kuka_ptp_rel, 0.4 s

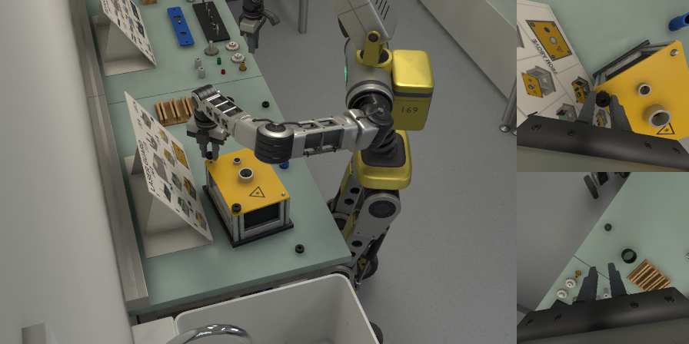R joints -47 118 51 111 -72 83 -121, 399 -300 213, 0 0 -100, 30 95 0, 20. L joints 107 35 -110 90 -75 80 -56, 487 168 164, 0 -1 -100, -95 30 0, 24. Torso joints 476. Base. Camera 240 1504 1475, 6 -70 -72, -100 -8 0

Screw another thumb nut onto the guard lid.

L: PTP_REL {A1 -1.15, A2 -0.24, A3 -0.64, A4 0.28, A5 -1.33, A6 -1.16, A7 0.95}
L: GRIP(0.1)
